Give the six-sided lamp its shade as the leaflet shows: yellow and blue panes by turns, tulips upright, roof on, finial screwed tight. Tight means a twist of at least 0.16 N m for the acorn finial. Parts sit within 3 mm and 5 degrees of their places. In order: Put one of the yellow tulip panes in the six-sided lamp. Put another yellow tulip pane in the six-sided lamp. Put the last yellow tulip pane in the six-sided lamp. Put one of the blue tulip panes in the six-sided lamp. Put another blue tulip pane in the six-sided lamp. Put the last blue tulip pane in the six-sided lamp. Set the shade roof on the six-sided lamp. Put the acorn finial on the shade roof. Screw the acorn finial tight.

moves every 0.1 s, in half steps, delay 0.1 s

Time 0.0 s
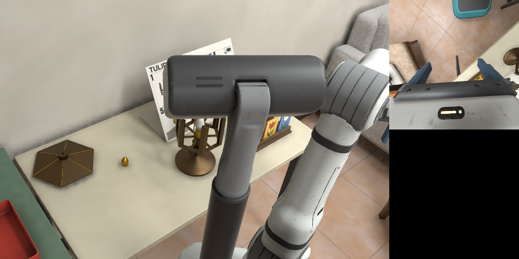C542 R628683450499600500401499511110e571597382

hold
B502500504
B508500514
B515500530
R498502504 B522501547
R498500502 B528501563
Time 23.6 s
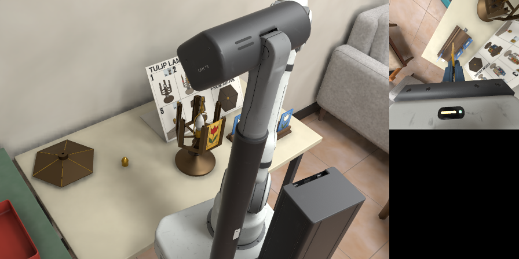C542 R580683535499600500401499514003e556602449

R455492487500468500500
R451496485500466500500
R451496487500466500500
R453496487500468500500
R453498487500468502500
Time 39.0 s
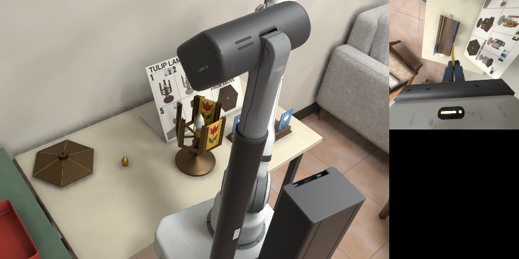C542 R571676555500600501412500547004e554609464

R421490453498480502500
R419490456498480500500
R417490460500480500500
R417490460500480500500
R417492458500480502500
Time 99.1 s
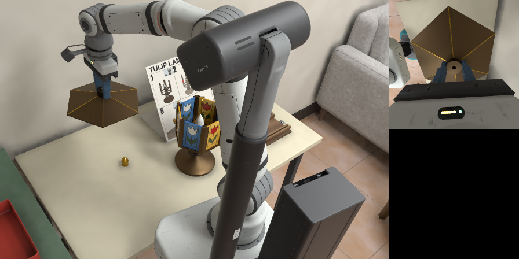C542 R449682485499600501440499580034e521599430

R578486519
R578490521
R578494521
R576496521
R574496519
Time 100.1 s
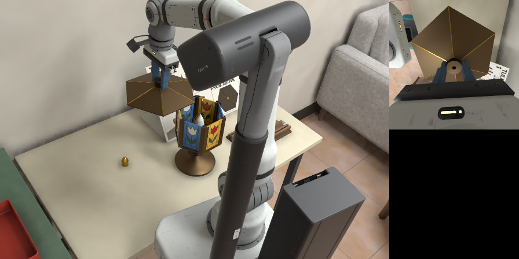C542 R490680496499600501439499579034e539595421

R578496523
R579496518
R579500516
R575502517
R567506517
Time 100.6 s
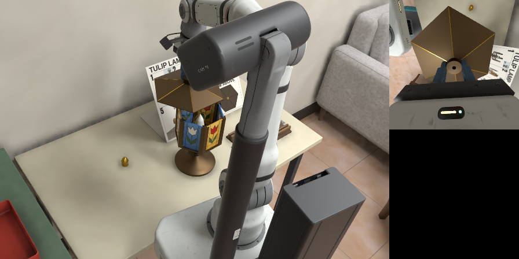C542 R509680501499600501439499579034e542595418

R557510518
R535520512
R514526505500500500500
R504516502
hold
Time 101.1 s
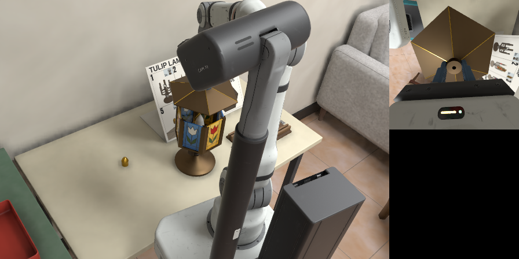C542 R520685504499600500439499579034e543595419

R500498500
hold
hold
R500502500
R500506500
R500510502
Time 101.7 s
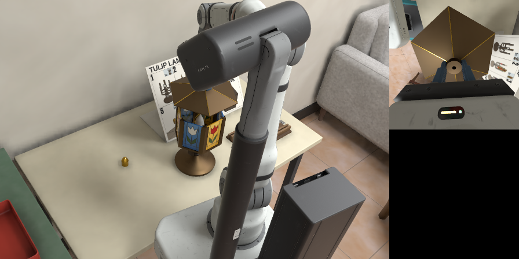C542 R520686504499600501439499579034e543595419

R500512502
R502514502
R502516500
R500516500
R498516502
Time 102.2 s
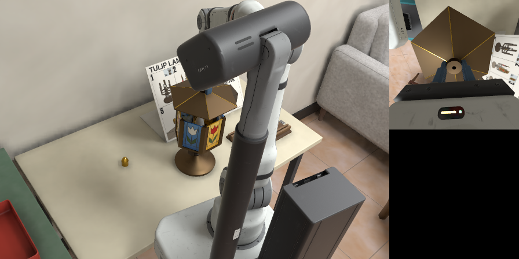C542 R520690504499600500439499579034e542595421

R498514500
R500514498
R500510500
R500508502
hold
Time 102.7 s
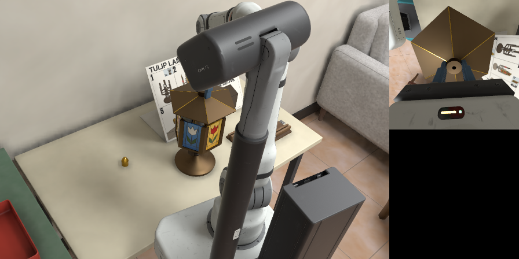C542 R519694505499600501439499579034e542595423

hold
hold
R500498498
R498500498
R500502498
R500504498
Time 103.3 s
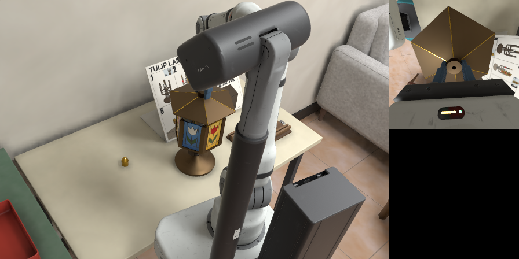C542 R519695505499600501439499579034e542595423

R500506500
R500506502
R500506500
R500506498
R500506496
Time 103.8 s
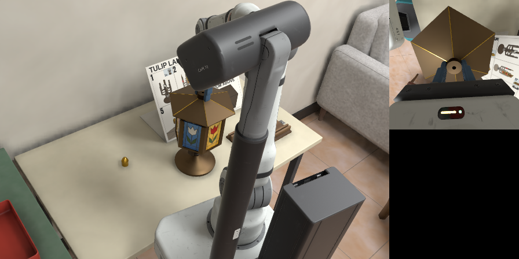C542 R519697505499600501439499579034e541595424

R500504498
R500502500
R500502500
hold
hold
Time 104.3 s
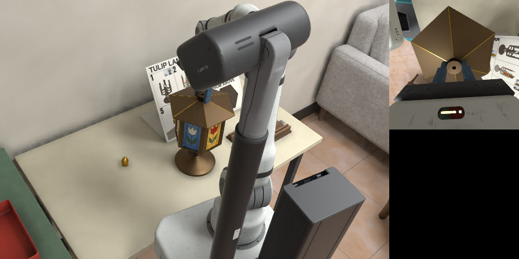C542 R519698504499600500439499579034e541595425

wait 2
R502500500
R504502500
R504504500
R502504500
R500504500
R500506500
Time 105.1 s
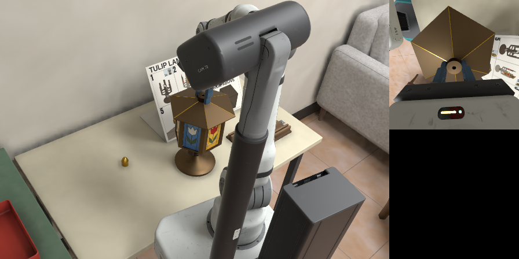C542 R520699505499600501439499579034e541596425

R500506500
R500504500
R500502500
hold
hold
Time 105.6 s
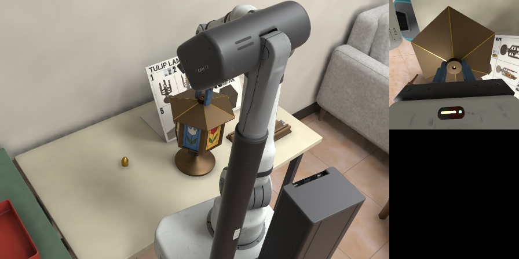C542 R520701505499600501439499579034e541596426

hold
R500500498
R500502498
R500506500
R500506502
R500506502
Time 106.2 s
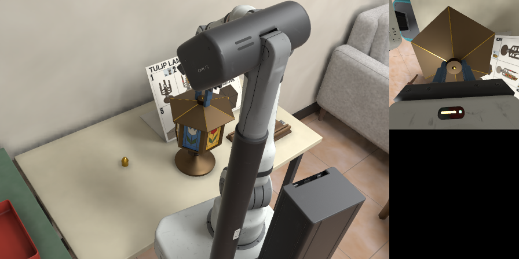C542 R520702505499600501439499579034e541596427

R500504500
R502502500
R502502500
hold
hold
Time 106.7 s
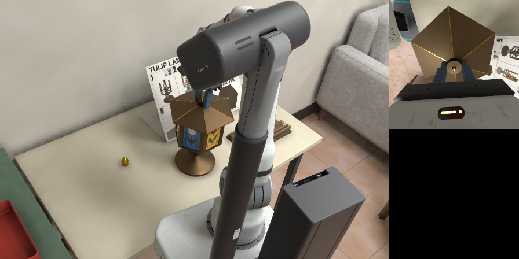C542 R520704505499600500439499579034e541596428

hold
R502500500
R504502500
R502504500
R502506500
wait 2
R504504500500502500518
R504502500
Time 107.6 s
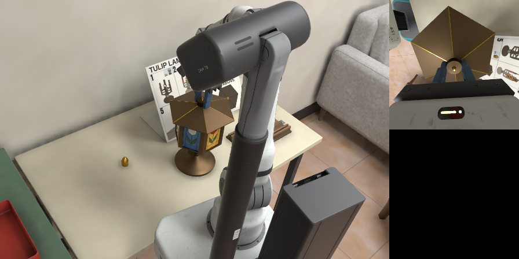C542 R520704505500600501439499579034e541596428

hold
R500500500500500500500
hold
hold
R500482498
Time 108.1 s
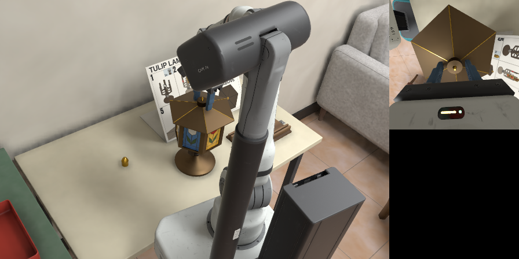C542 R520704505500600500439499579052e541596428

R498464498
R494446496500496500500
R486438495500490500500
R468450496500478500500
R450474496500470500500
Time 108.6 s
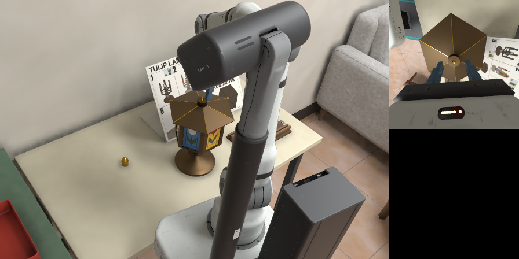C542 R518692504500600501435499576052e542595422

R442494496500466500500
R441502494498464500500
R441504494498464500500
R442506496500466502500
R444504496500466502500
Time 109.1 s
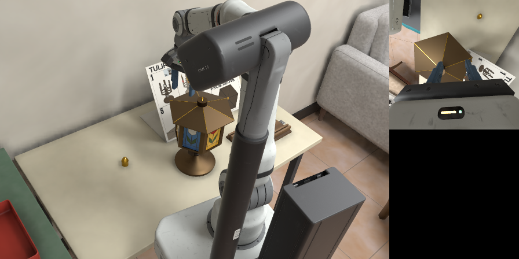C542 R502691502500600500414500550052e539596424

R443502494500466500500
R441502494500466500500
R441504494500466502500
R443504494500464502500
R444504496500464500500
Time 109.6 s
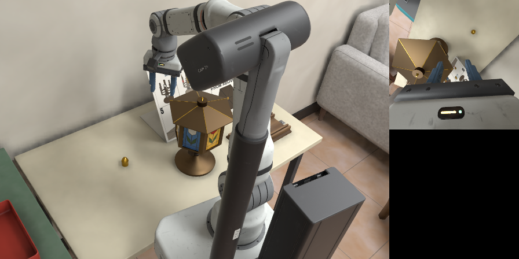C542 R484692501499600500401499516052e533597429

R444506496500466500500
R444506496500466502500
R445508494500466502500
R446510496500466500500
R452518495500466500500
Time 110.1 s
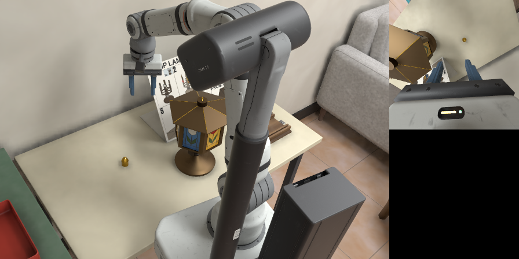C542 R471694499499600500401499487052e527598433

R460524497500466500500
R468536496500464500500
R474546496500464502500
R482556497500466502500
R490562497500466500500
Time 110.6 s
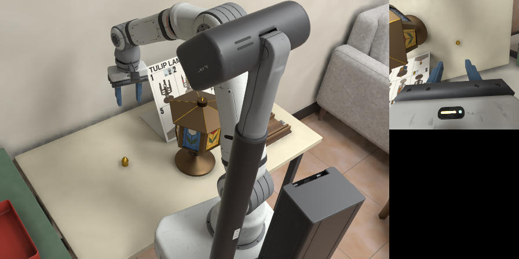C542 R461703498499600500411499454052e520601438

R492568497500466500500
R492572497500466500500
R492572495500466500500
R490570495500466500500
R487572493500464500500
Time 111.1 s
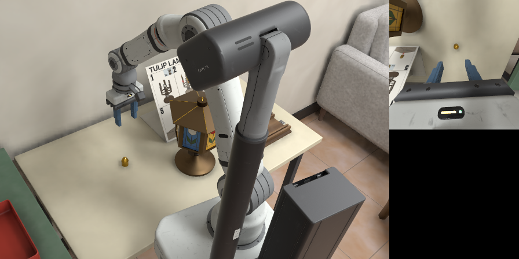C542 R459722497500600499430500428052e512606445

R487576491500464502500
R488582495500468502500
R492584499500470500500
R494582500500476500500
R496576502500484500500
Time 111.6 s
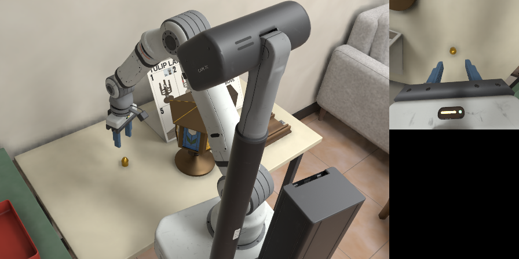C542 R455747496500600499457499410052e499616455

R500560502500490500500
R500544500500494500500
R500524498
R500508498502498502500
hold
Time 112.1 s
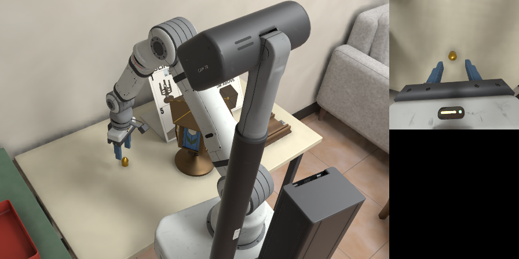C542 R455757496500600499462499407052e495622460

R500496500500500500500
hold
hold
R502506502500500500503
R500514504500500500496
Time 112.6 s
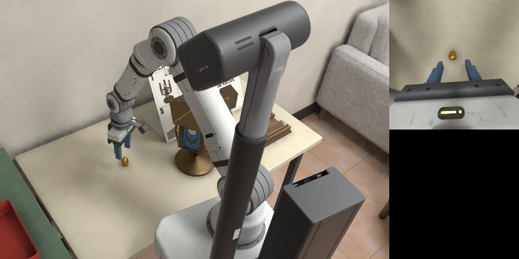C542 R455757496500600499463499407052e495622459

R500524506
R500532504500500500492
R502536502
R502536502
R502534502
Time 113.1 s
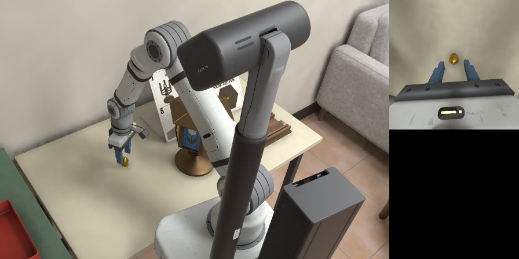C542 R455765497500600499463499407046e492626463

R502532500500500500496
R502526498
R502520498
R500510500
hold
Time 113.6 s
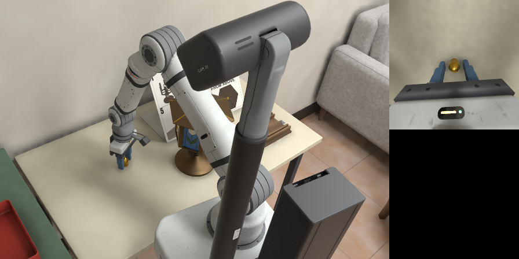C542 R456772497500600499463499407042e489631466

hold
hold
R500500498500500500496
R500502498
hold
R500500500500500500496
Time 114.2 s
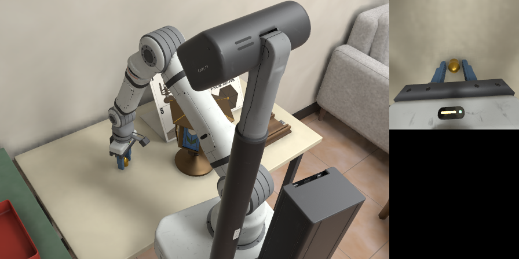C542 R456772497500600499463499407038e488632466

hold
R500500500500500500496
hold
R500500500500500500496
hold
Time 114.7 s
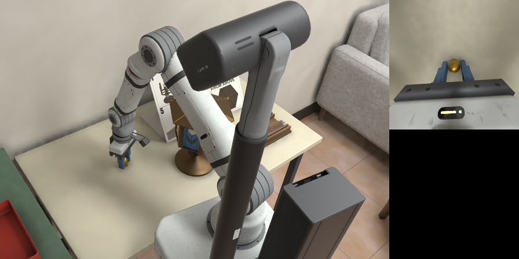C542 R456773497500600499463499407027e488632466

R500500500500500500496
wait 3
R502480500500500500496
R502458498
R502438500
R502426500
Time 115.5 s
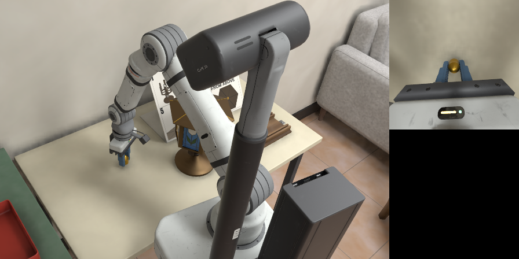C542 R456768497500600499463499407025e490629465

R502416502
R502410502
R502406502
R502406500500498500500
R504406500500492500500
